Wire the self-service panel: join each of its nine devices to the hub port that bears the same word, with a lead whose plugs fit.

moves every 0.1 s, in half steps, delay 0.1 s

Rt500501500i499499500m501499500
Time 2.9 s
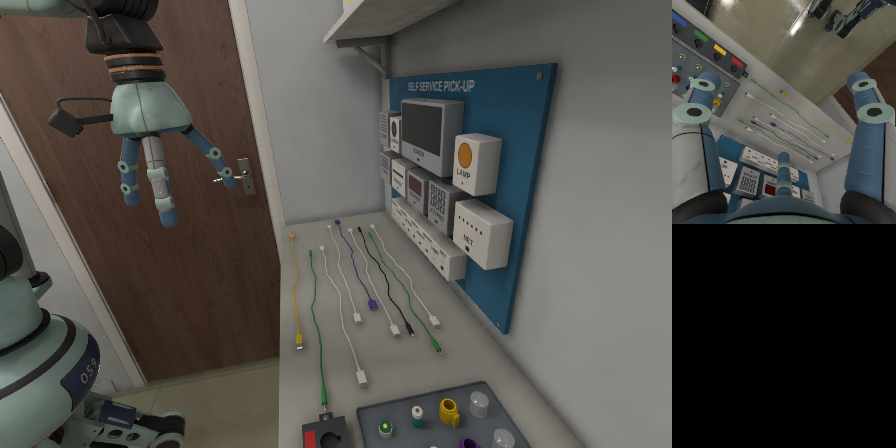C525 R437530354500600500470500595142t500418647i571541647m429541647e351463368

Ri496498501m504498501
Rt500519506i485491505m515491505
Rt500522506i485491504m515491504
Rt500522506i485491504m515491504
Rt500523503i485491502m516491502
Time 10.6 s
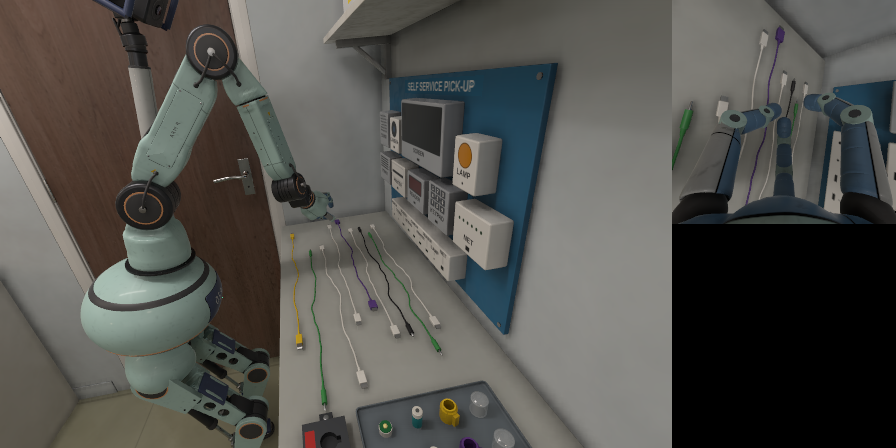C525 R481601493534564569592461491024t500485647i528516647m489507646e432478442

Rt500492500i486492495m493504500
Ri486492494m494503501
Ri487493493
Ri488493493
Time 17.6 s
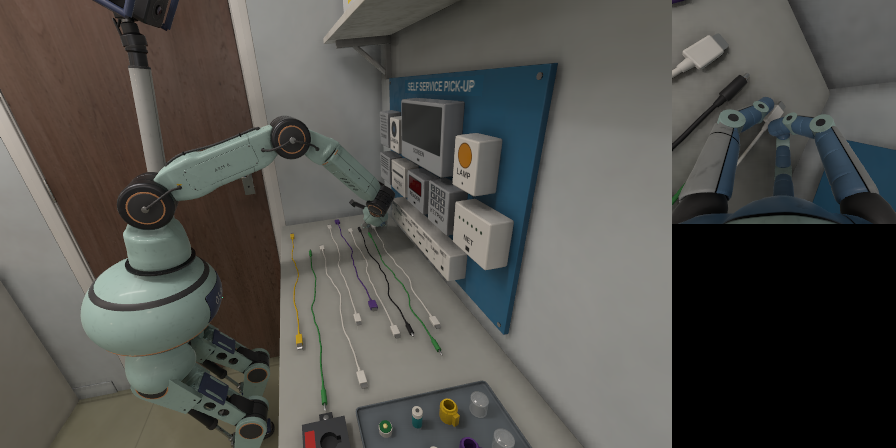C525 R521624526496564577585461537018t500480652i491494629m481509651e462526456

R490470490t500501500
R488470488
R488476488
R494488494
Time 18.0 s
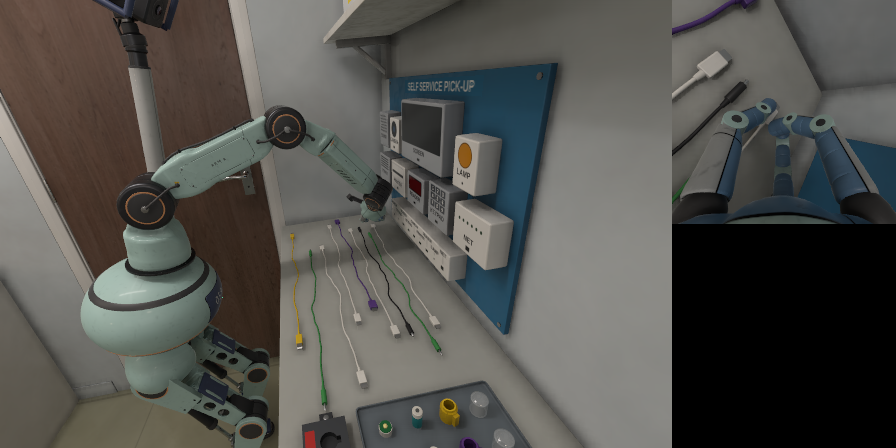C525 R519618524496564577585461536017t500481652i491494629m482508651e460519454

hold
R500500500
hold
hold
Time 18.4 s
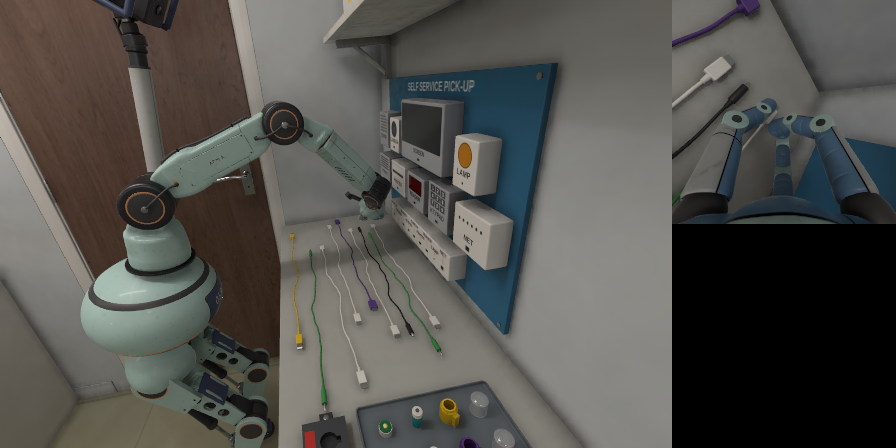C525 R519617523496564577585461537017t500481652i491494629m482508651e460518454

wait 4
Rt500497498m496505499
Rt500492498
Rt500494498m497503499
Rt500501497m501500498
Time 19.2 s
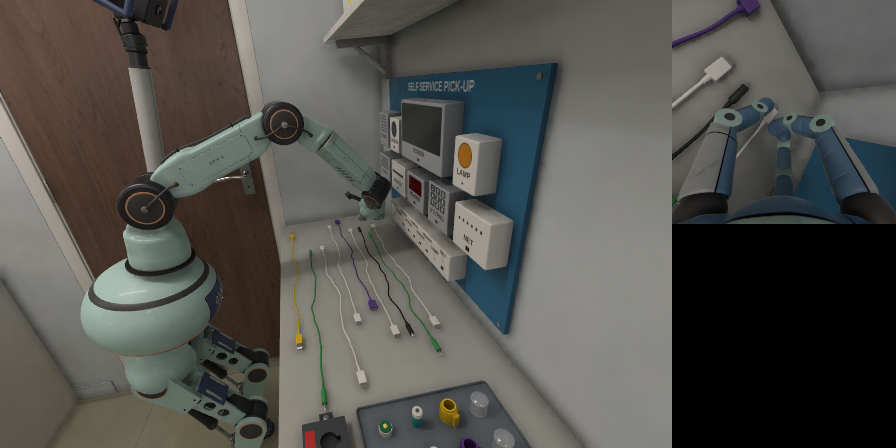C525 R519617523496564577585462537024t500475650i491494629m479512650e460518454

Rt500504497m502499498
Rm503499498
Rm501499498
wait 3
R506506506
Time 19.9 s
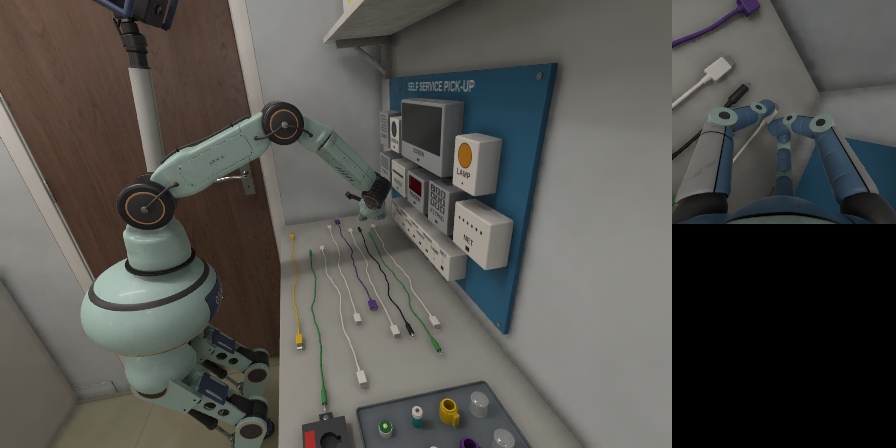C525 R519617523496564577585462537019t500479647i491494629m482510646e460518454

R512512510
R514522514
R514528514
R512532510
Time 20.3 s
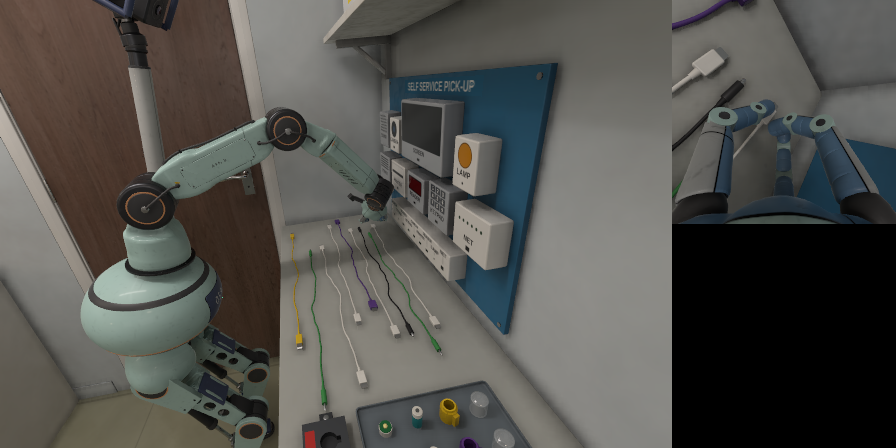C525 R521621526496564577585462537019t500479647i491494629m482510646e462524456

R508530506500502500500
R502526504
R500520502
R500512500
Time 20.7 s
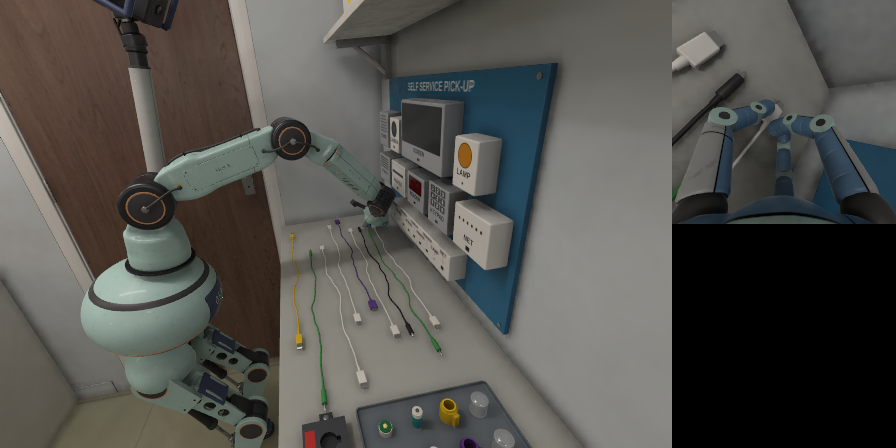C525 R522627527496564577585462536019t500479647i491494629m482510646e463530457

hold
hold
R498502498
R498504496498500498500
hold
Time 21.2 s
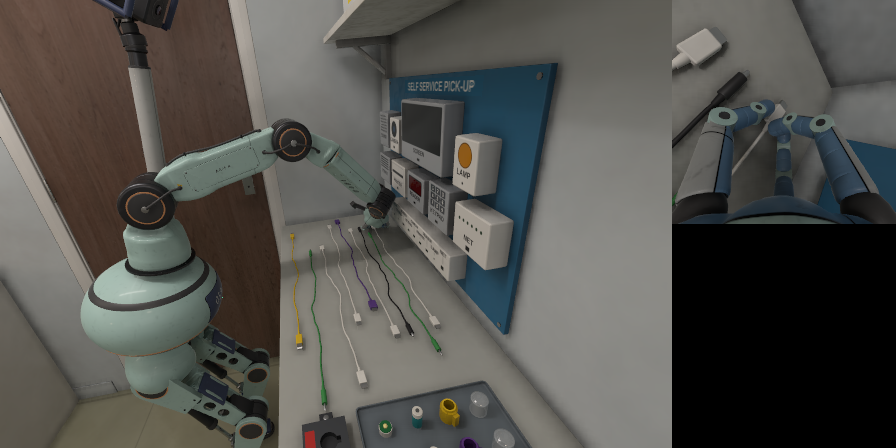C525 R522628526496564577585462536019t500479647i491494629m482510646e463529457

hold
Rt500500499
hold
Rm507496500
Rt500508501
Rt500507501
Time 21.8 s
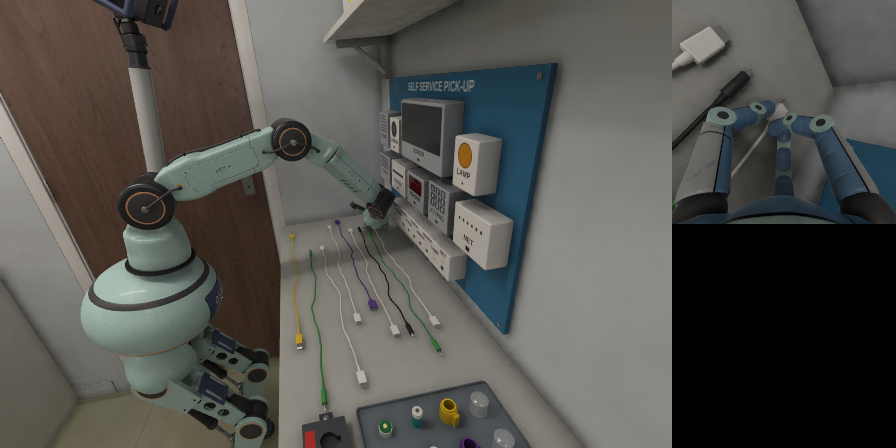C525 R522628526497565576585461537014t500481646i491494629m486508647e463529457

Rt500507501
Rt500508499m505496499
Rt500510497m507494497
Rt500510495m509491496
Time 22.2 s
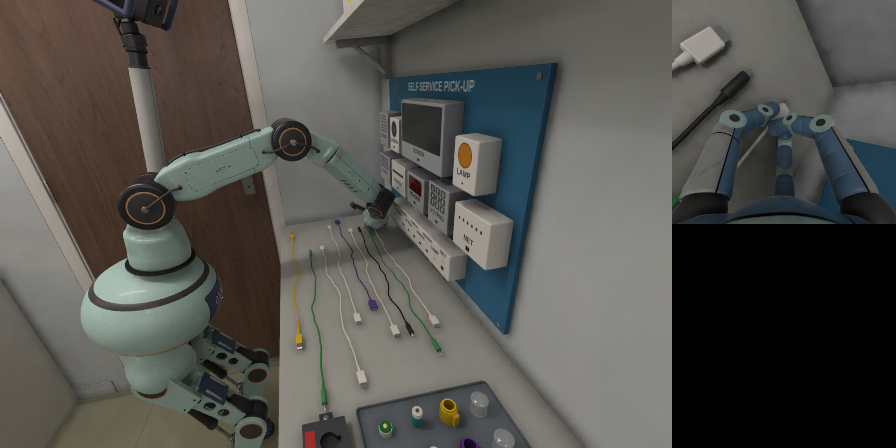C525 R522628526497565576585461537011t500487648i491494629m486510648e463529457

Rt500508494m510487493
Rt500505495m509485493
Rt500503496m508483493
hold
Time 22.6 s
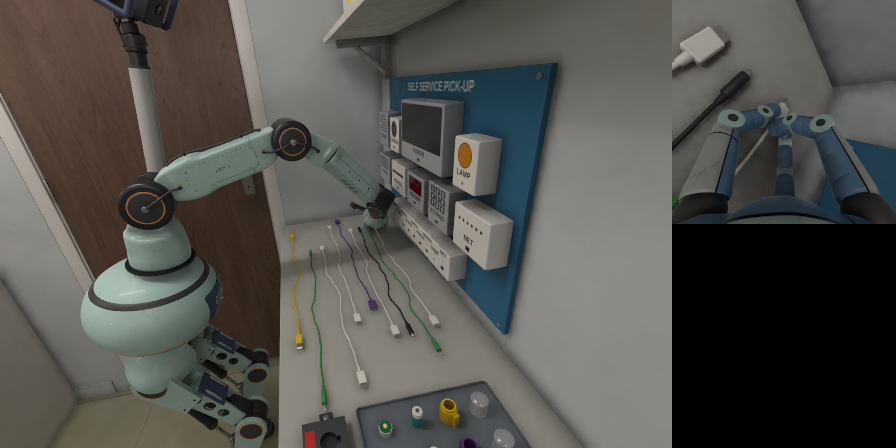C525 R522628526497565576585461536011t500486646i491494629m487508648e463529457

hold
hold
R498498500
R498496500
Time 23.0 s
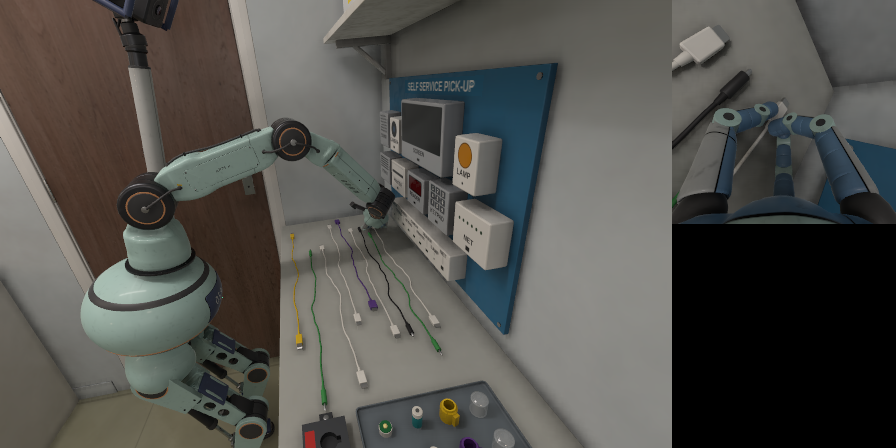C525 R522628526497565576585461537012t500484646i491494629m487506648e463529457

R500492500
R500490500
R500494500
hold
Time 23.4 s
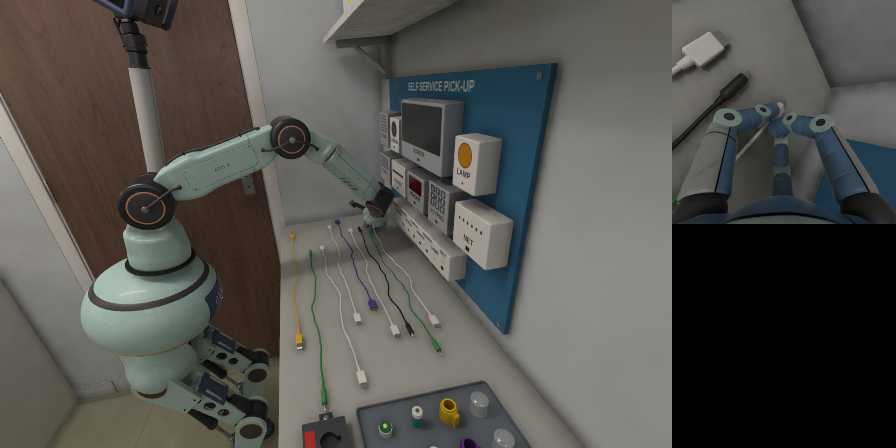C525 R522626526497565576585461536010t500485645i491494629m486502647e463528457

hold
R502496500
R502492500
R500488500
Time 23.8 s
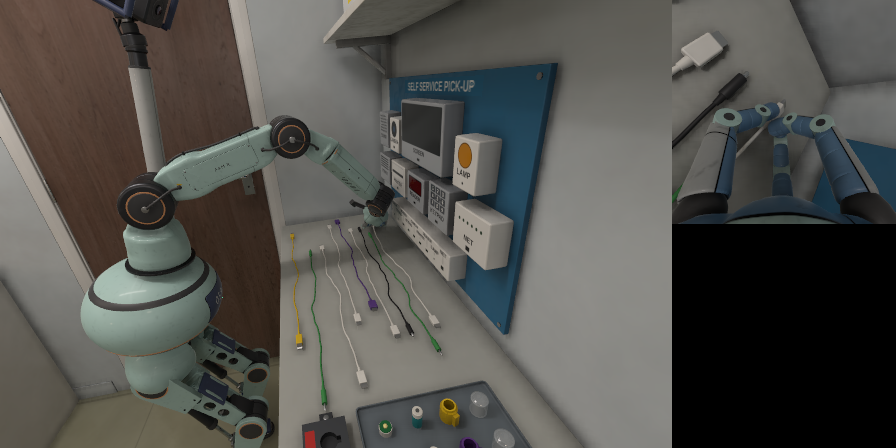C525 R522625526497565576585461536010t500485645i491494629m486502647e463527456

R500490500
R500494500
hold
hold
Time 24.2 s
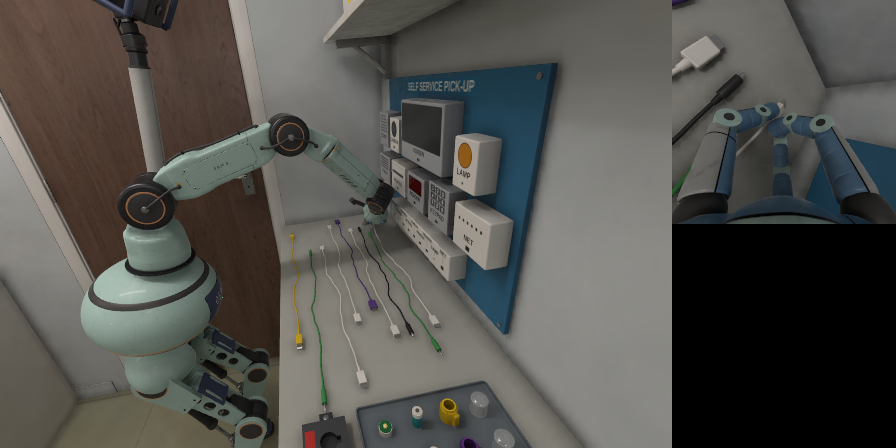C525 R522624526497565576585461536010t500485645i491494629m486502647e463526456

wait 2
R500508500
R500516500
R500516500
R500512500
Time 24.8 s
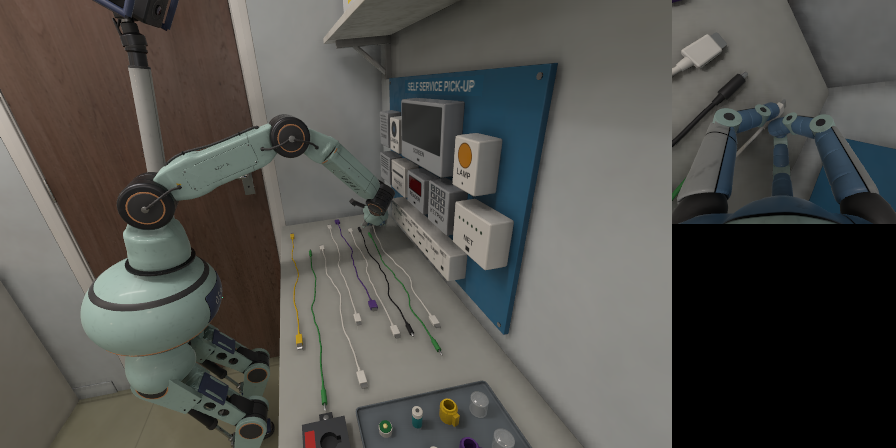C525 R522626526497565576585462537010t500485645i491494629m486502647e463528457

R500508500
R500508500
hold
R502508502
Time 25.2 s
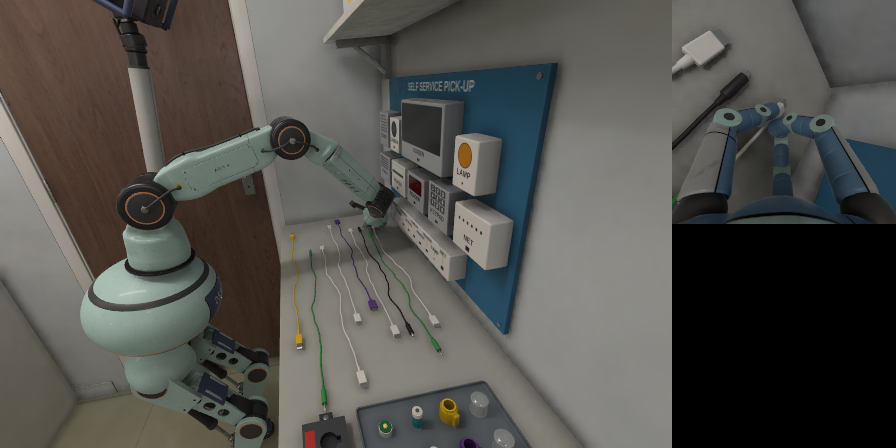C525 R522627526497565576585461537010t500485645i491494629m487503647e463528457

Rt500502502m502506499
Rt500503503m503510498
R500506502t500499503m496508499
Rt500496500m492501499
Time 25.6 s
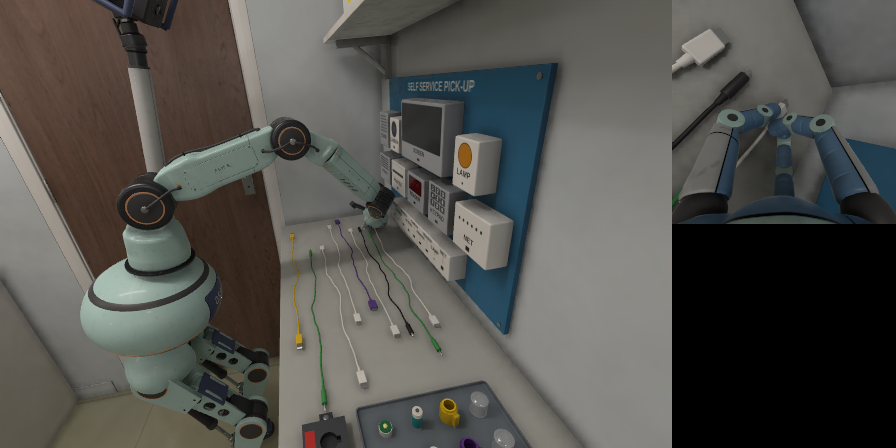C525 R522628526497565576585461537010t500487648i491494629m489511646e463529457

Rt500494498m486495501
Rt500498497m490493502
Rt500501498m499495501
Rm503495501
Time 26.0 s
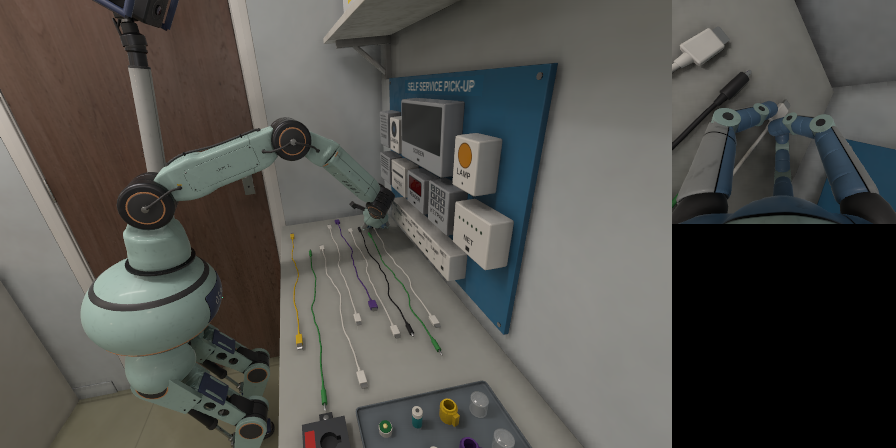C525 R522628526497565576585461536017t500483645i491494629m479508647e463529457

Rm505494501
Rm505494501
Rt500501500m505495500
Rt500502499m503496498
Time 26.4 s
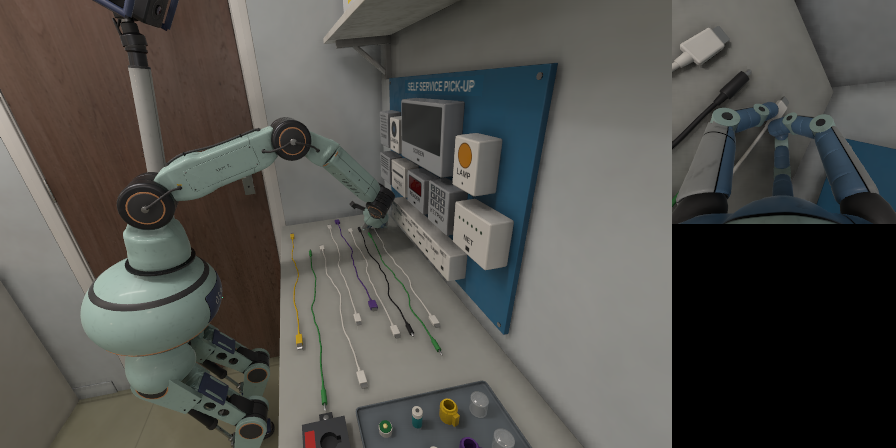C525 R522628526497565576585461536013t500484645i491494629m484505649e463529457

Rt500503499m500497498
Rt500504498m495500499
Rt500505498m492501499
Rm492501499
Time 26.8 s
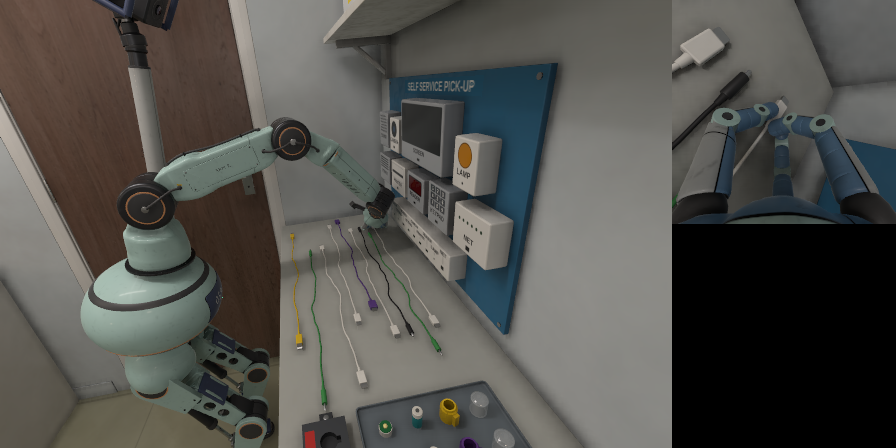C525 R522628526497565576585461537013t500485644i491494629m482506648e463529457

R502498500t500502499m494501499
R502496500t500498501m496500500
R500494500t500496501m499499501
R498496502502496502500m504498502
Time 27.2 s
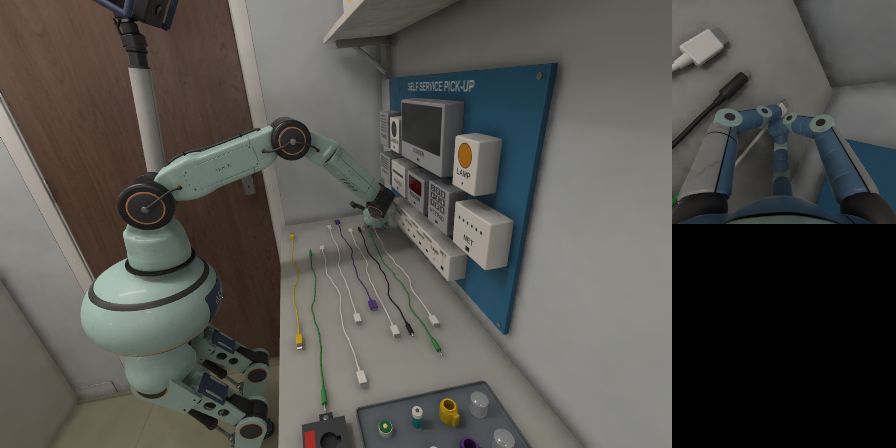C525 R522627526497565576585461536015t500487644i491494629m477507646e463528457

R496500506t500497501m505500501
R496506506500496500500m505501500
R496506504500496500500t500499501
R498506502t500499501m501501499
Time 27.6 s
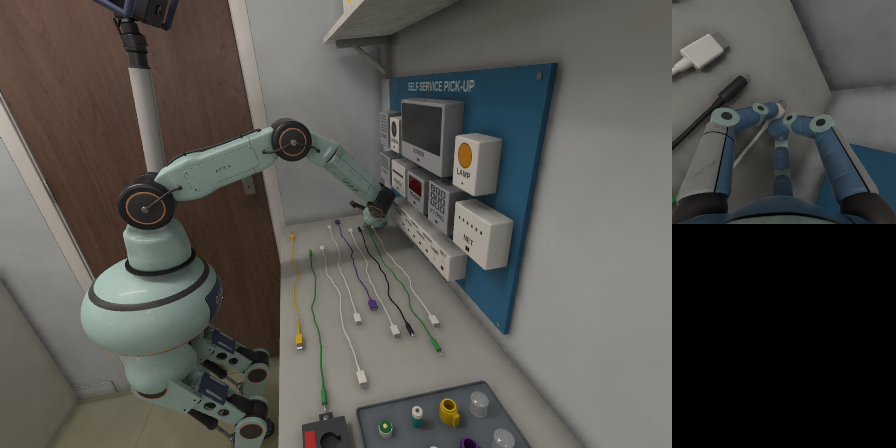C525 R521628527494564576584462539015t500484645i491494629m482507648e463530457

hold
hold
hold
Rt500493500m497503500
Rt500490500m496505500
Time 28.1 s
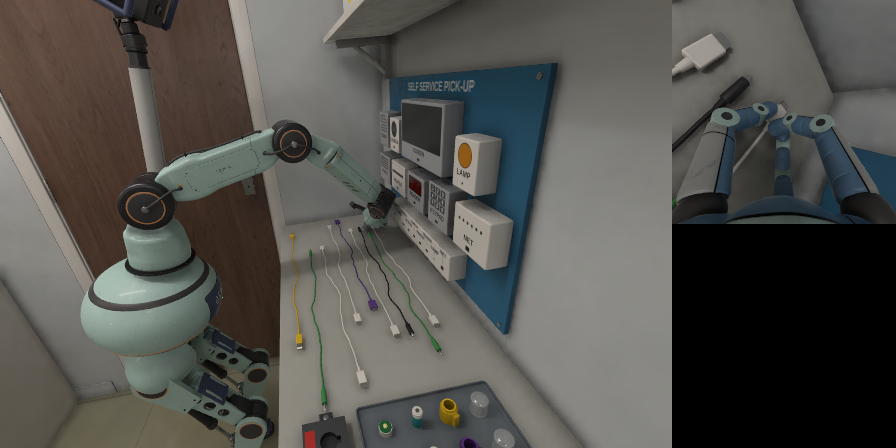C525 R521628527493564577584462539017t500481646i491494629m482509647e464531457

Rt500493500
Rt500499500
Rt500503501m500500499
Rt500506501m501499500
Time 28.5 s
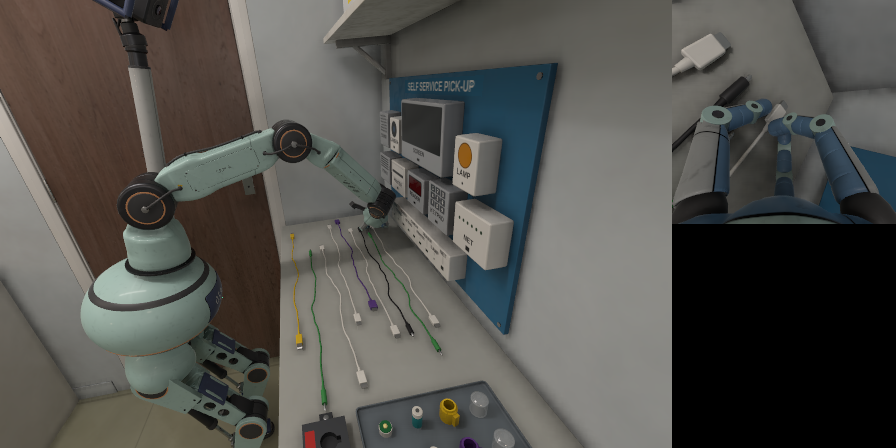C525 R521628527493564577584462539022t500477646i491494629m479513647e464531457

Rt500508501
Rt500504500
Rt500499500m500499501
Rt500496499m500498500
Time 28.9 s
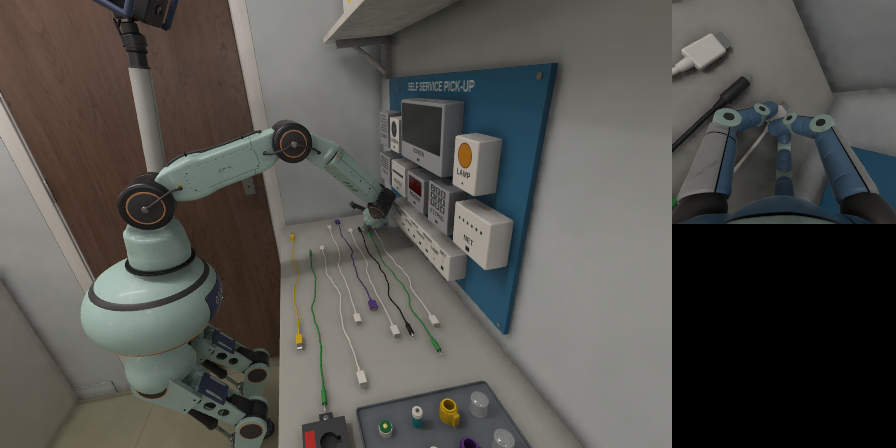C525 R521628527494564577584462539018t500483646i491494629m480512647e464531457

hold
hold
Rt500501501m503497500
Rm505496500
Rm505497500
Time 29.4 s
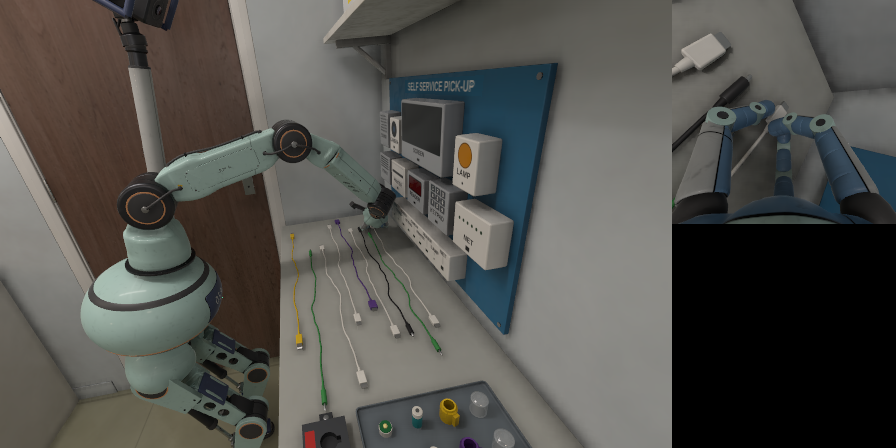C525 R521628527494564577584462539018t500480646i491494629m482509647e464531457

Rm502500500
Rm499501500
Rm499502500
Rm499501500
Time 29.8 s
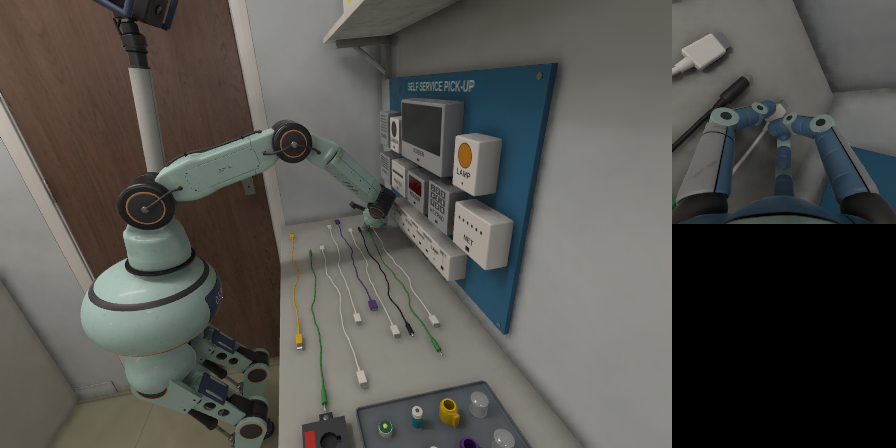C525 R521628527493564577584462539016t500481647i491494629m484509647e464531457

hold
hold
hold
R502502498
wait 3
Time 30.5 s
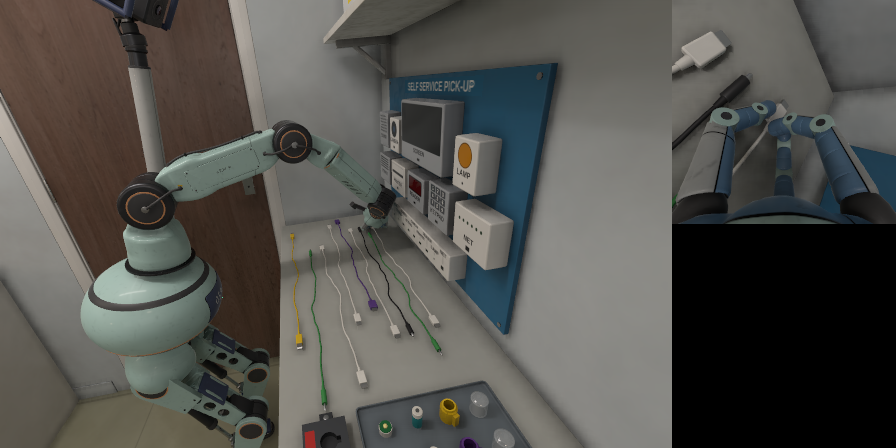C525 R521628527493564577584462539016t500481647i491494629m484509647e464531457

Rt500507500m504497500
Rt500510500
Rt500511499m505497500
Rt500511497m507495498
Rt500510496m510491495
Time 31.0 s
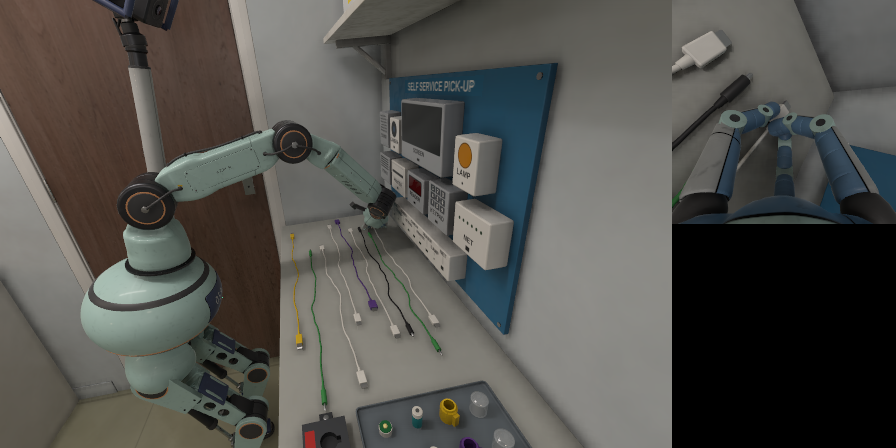C525 R521628527494564577584462539012t500488648i491494629m485511649e464531457

R500500502t500506495m511488494
Rt500501496
Rt500496498
Rt500497497
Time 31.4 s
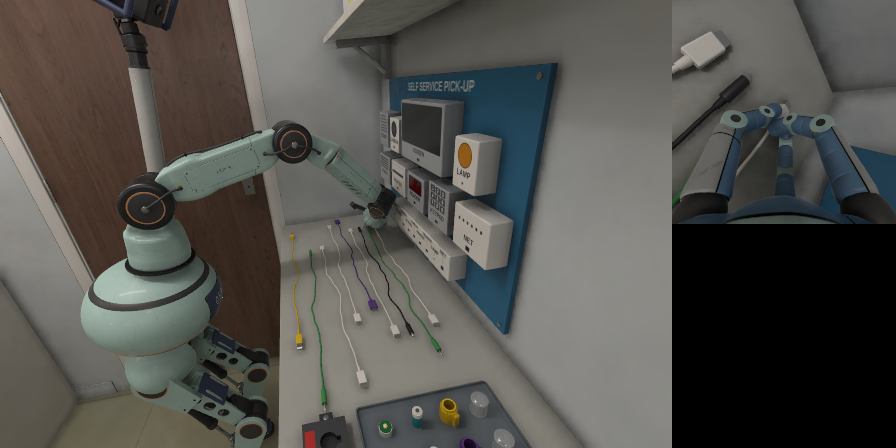C525 R521628527494564577584462539011t500486646i491494629m487510649e464531457

hold
hold
hold
R500496500
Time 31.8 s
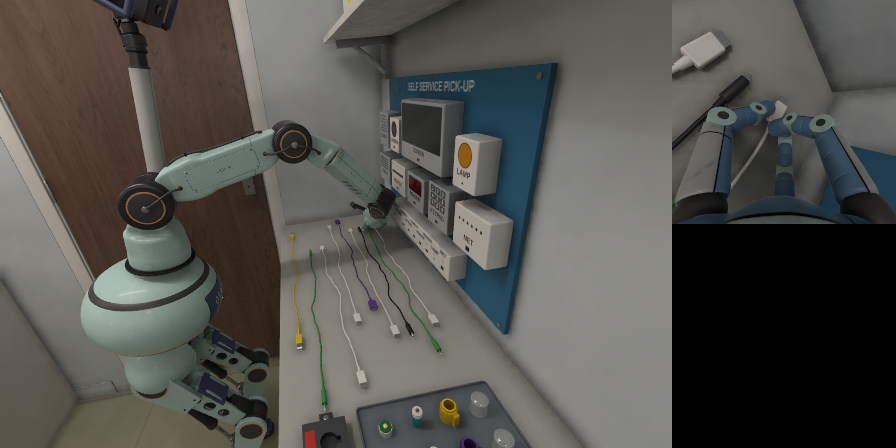C525 R521628527494564577584462539011t500480645i491494629m492506646e464531457

R500492500
R500488500
R500484500t500503500m500497499
R500482500
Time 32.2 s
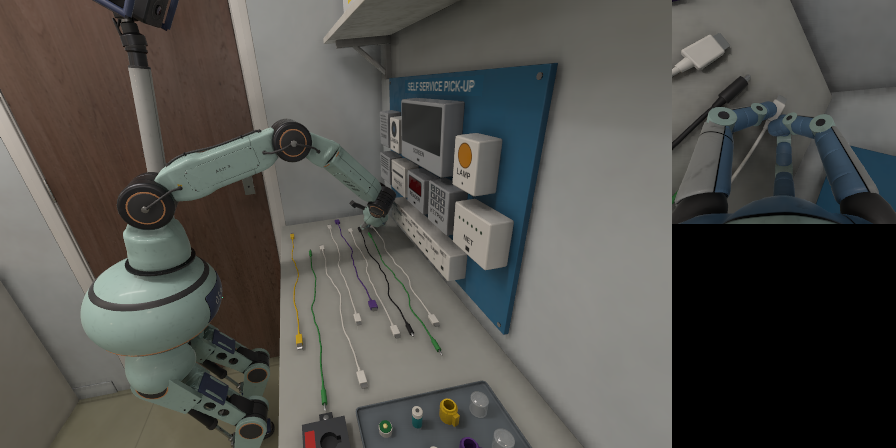C525 R521626527494564577584462539008t500482645i491494629m494503645e463529457

R500484500t500505500
R500490500t500505500
Rt500505500
hold
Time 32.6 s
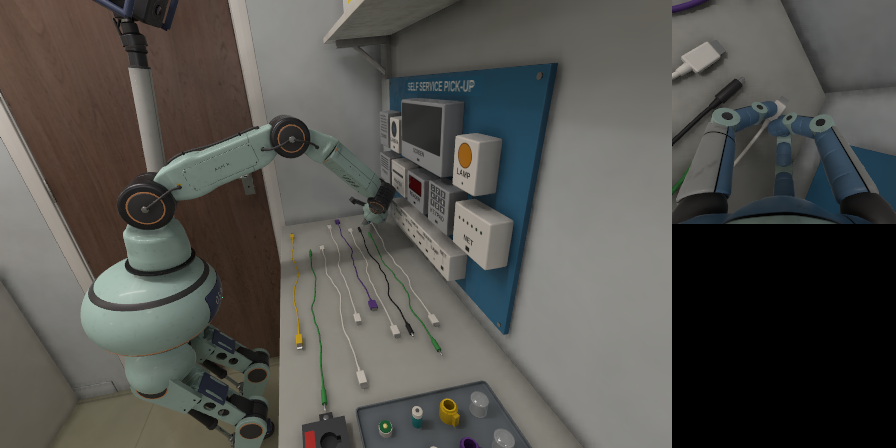C525 R521623527494564577584462539008t500483647i491494629m493504645e463527457

hold
hold
R496486494498508502500
R492472488498516504500
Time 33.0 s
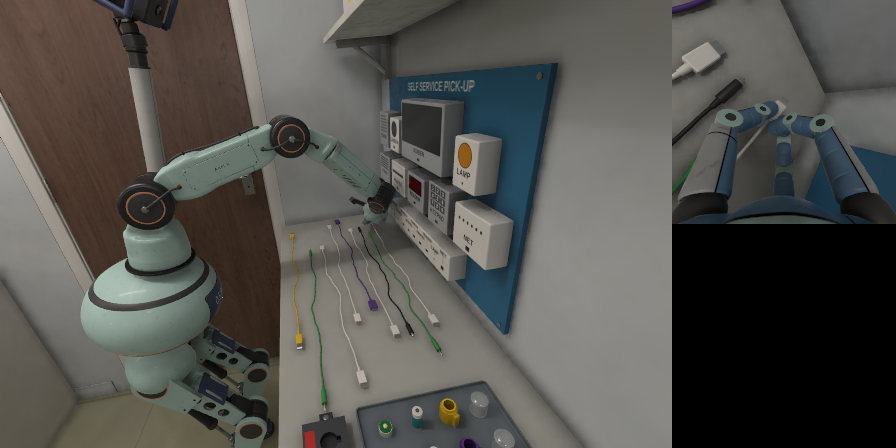C525 R521623527494564576584462538007t500484647i491494629m493504645e462525456

R486462480498522508500
R486454470496530510500
R488454466496532510500
R488460462496534512500
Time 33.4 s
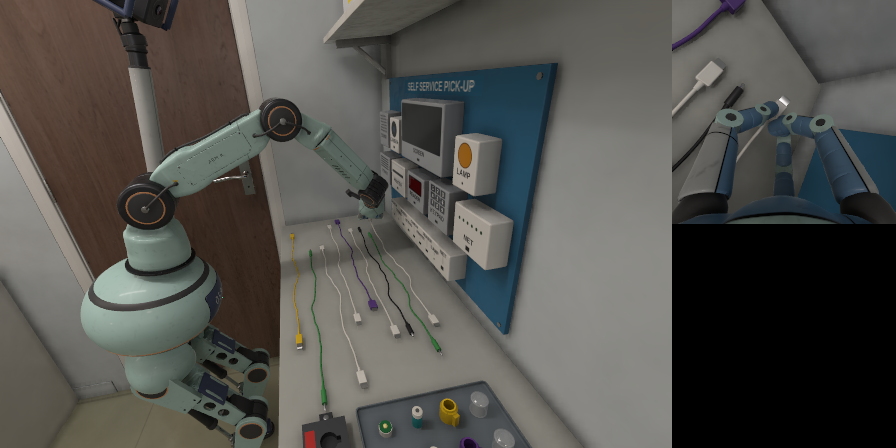C525 R519616523503565575591467525007t500484647i491494629m493504645e458514454

R492470458500532512500
R496474454504532512500
R498478450506532512500
R499480446508532512500
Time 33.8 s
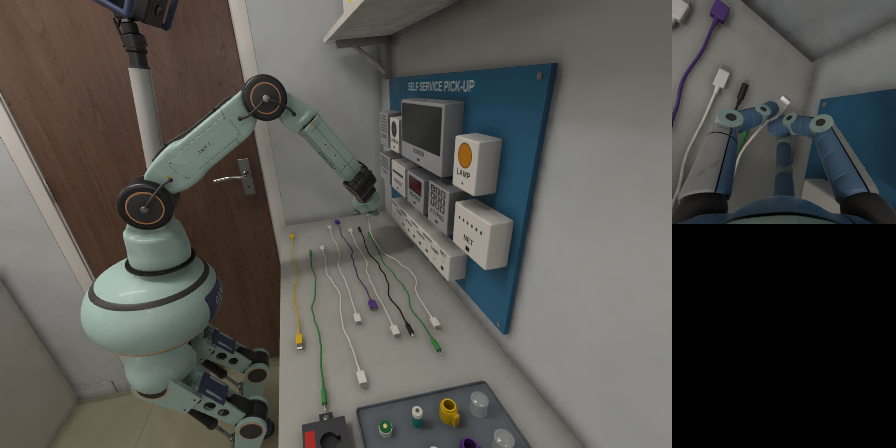C525 R518608514516566573597475501007t500484647i491494629m493503645e452502450

R501482440508532512500
R503482438506532512500
R505484436506532512500
R505486432508532512500
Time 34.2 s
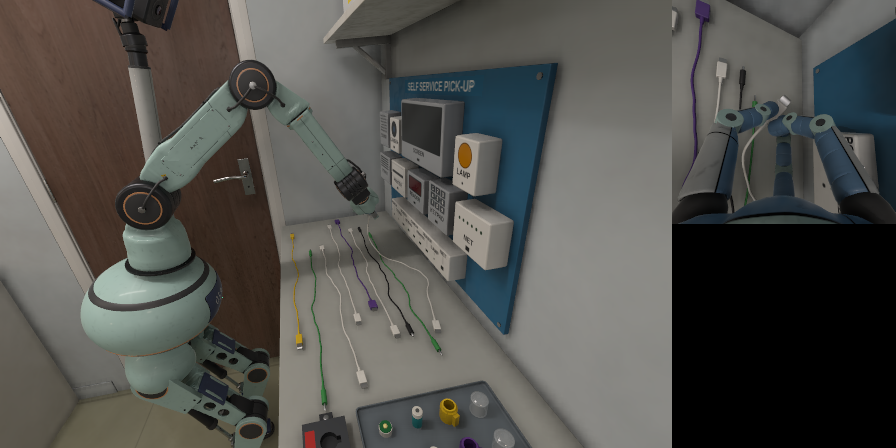C525 R519603499530564571595486472007t500484647i491494629m493503645e448493442

R507490432508530512500
R507492430506532512500
R507494428506532510500
R507498426508532510500
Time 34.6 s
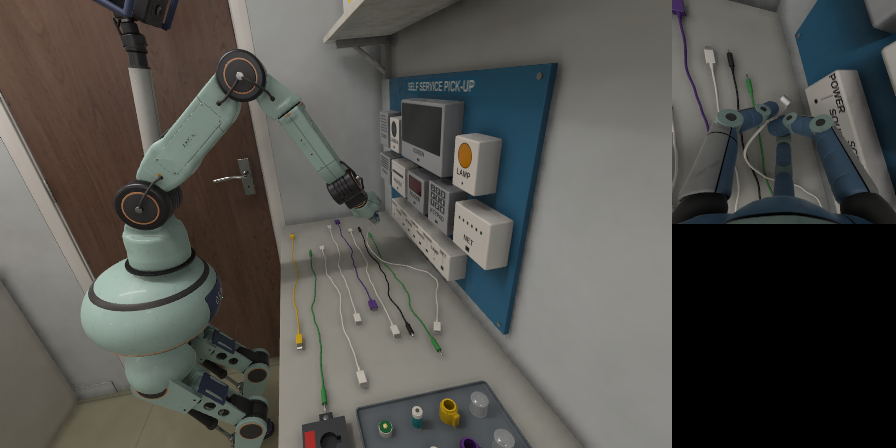C525 R521601483541563565586497449007t500484647i491494629m493503645e445490436

R507502424510532508500
R507504418510532506500
R509506414510532506500
R509508410512532506500
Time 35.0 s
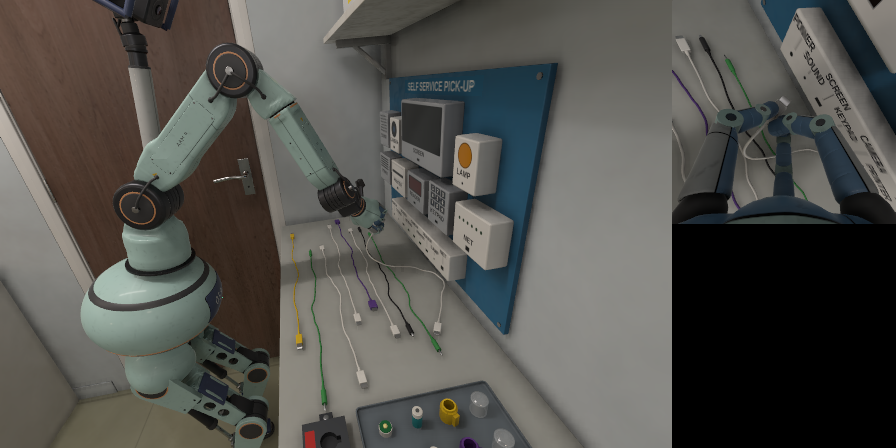C525 R523601465553561559571506430007t500484647i491494629m493503645e445489429

R513506410512532504500
R517504414510532504500
R523504420506526504500
R529504426502520502500
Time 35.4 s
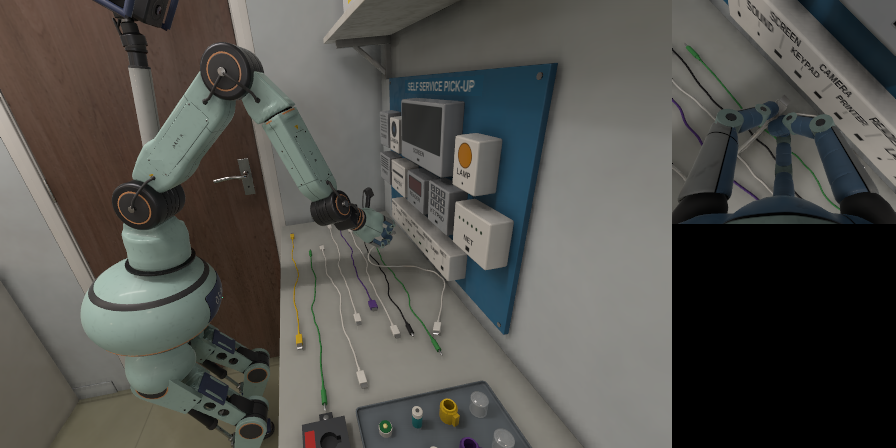C525 R527602445563559550552516416007t500484647i491494629m493503645e446490422

R531504440502516500500
R526502460500510500500
R516500480
hold
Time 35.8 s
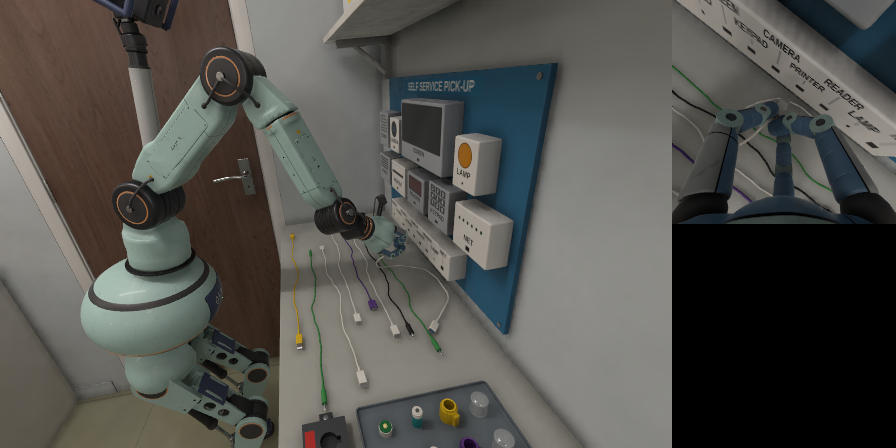C525 R534603434567559545544517412007t500484647i491494629m493503645e448492418

R500500500500502500500
hold
hold
hold
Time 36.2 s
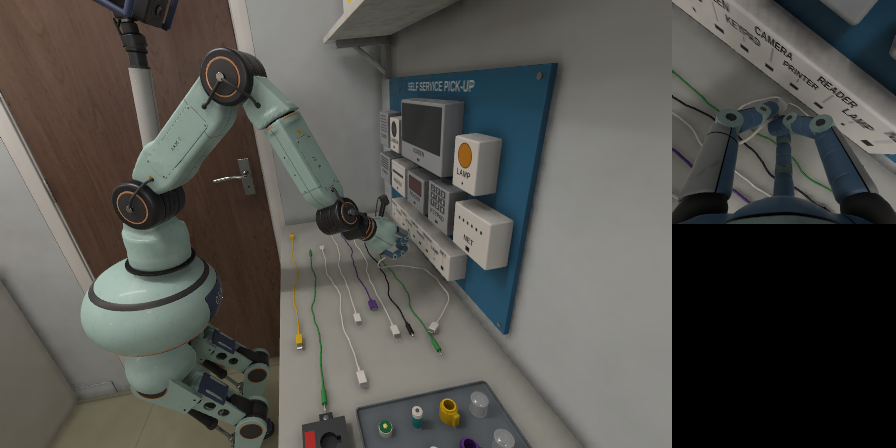C525 R534603434568559544543517411007t500484647i491494629m493503645e447492419

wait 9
R504502500
R506502502498498504500
R508502504496498508500
R510502504494498508500
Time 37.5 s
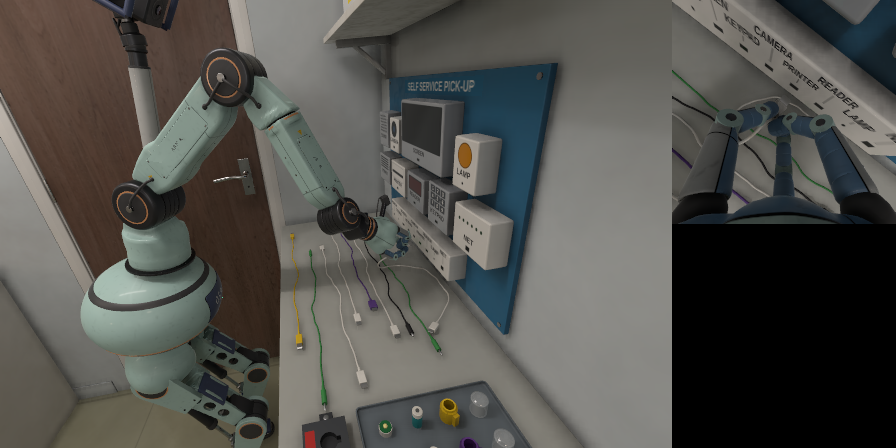C525 R535603434566561544544517412007t500484647i491494629m493503645e448492419

R512502504494498508500
R514502502494498508500
R512502502494498510500
R512502504496498510500
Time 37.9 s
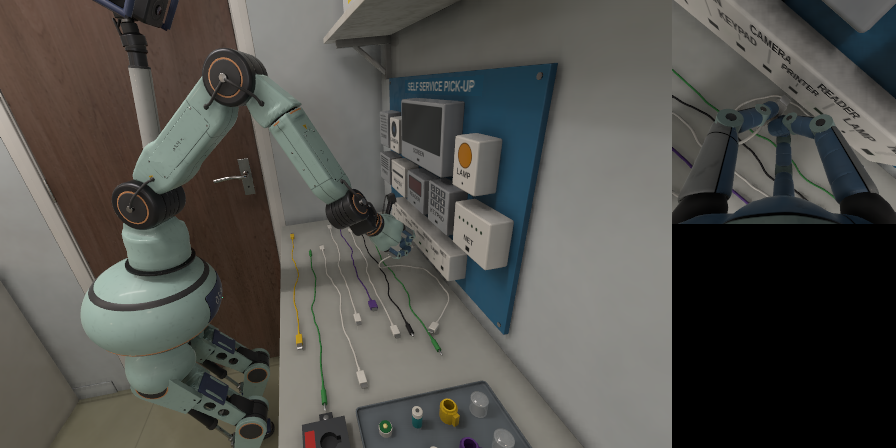C525 R537604435561567542544515411007t500484647i491494629m493503645e448493420

R510502502496500506500
R506502500496500504500
R504500500
hold
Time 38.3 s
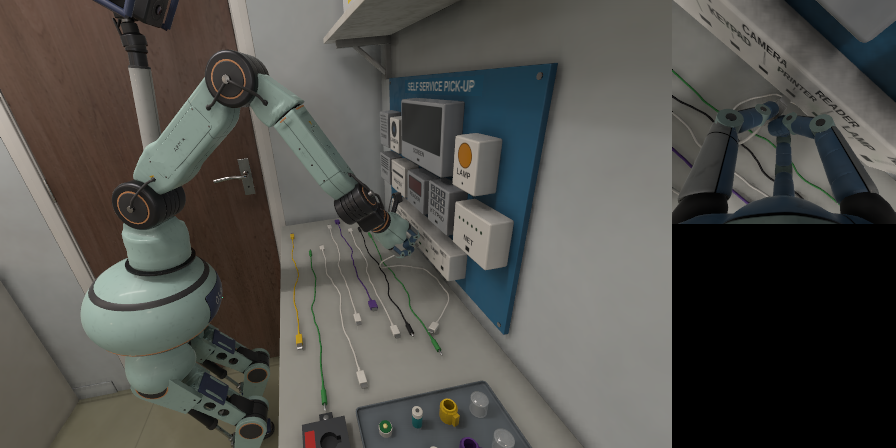C525 R539605435558571540544515411007t500484647i491494629m493503645e449493421

hold
R502498502
hold
R504496502
R504496502
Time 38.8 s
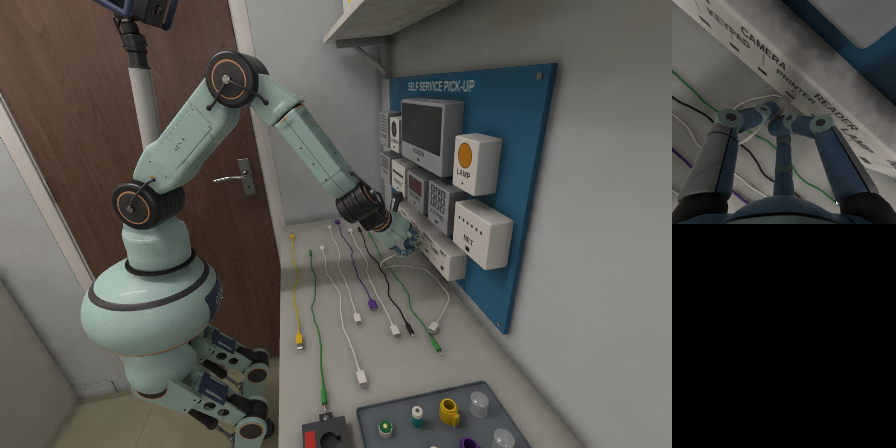C525 R539604435558571540544515411007t500484647i491494629m493503645e449493421

hold
R502500500
hold
hold
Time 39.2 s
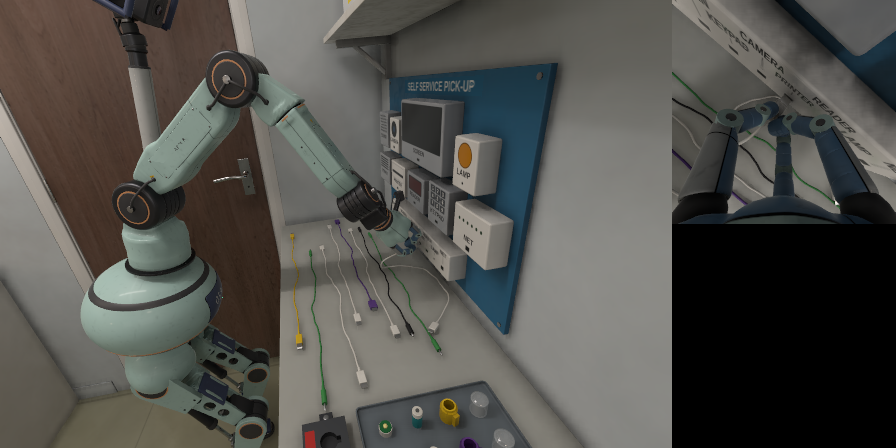C525 R540604435558571540544515411007t500484647i491494629m493503645e449493421

R502498500492500502500
R502498500486500504500
R502498502
R500500500496502502500
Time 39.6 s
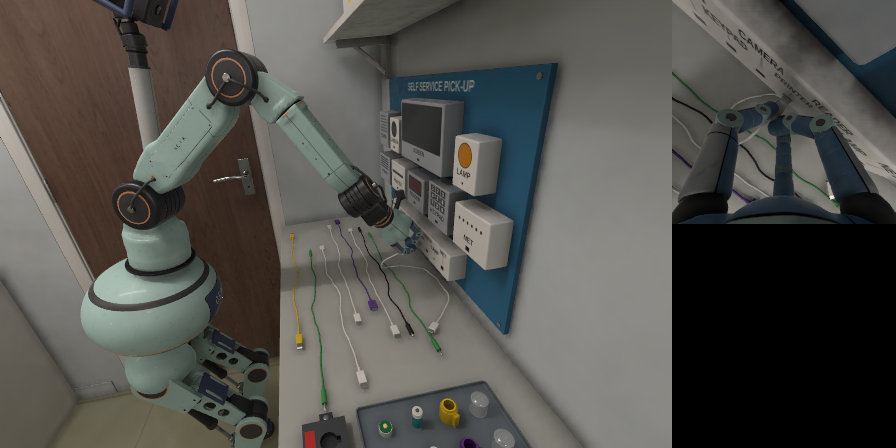C525 R541604435557574536544510411007t500484647i491494629m493503645e448492423

R500500500
R502500502500500500500
R504500502
R504500500
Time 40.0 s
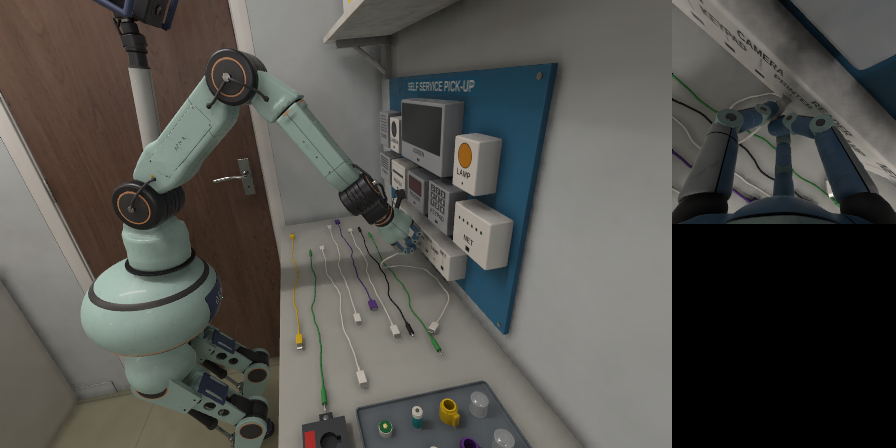C525 R541604435557574535543510410007t500484647i491494629m493503645e448492423

hold
hold
hold
hold
hold
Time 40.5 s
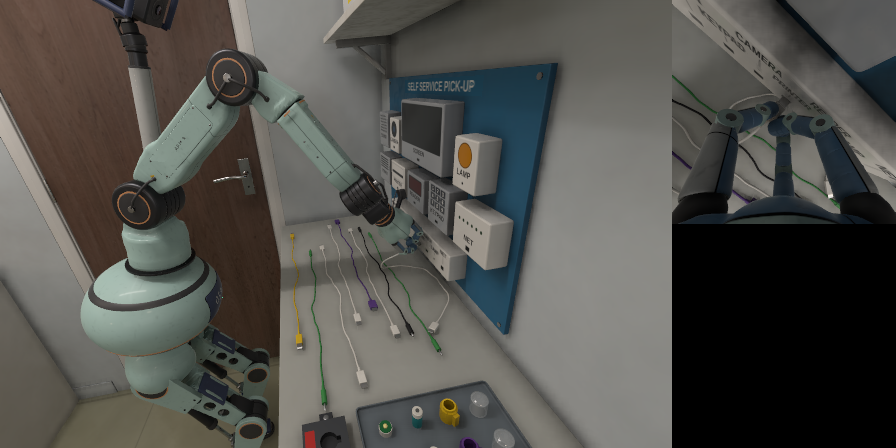C525 R541604435557574535543510410007t500484647i491494629m493503645e448492423

R500500500500498500500
R502498500500494500500
R502498500500490502500
hold
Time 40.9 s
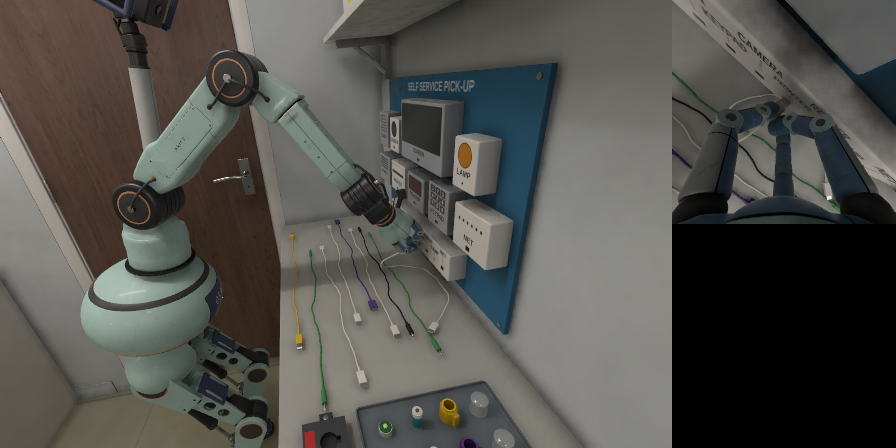C525 R541604436555575537546510412007t500484647i491494629m493503645e448493423

hold
R502500500
hold
R504498500
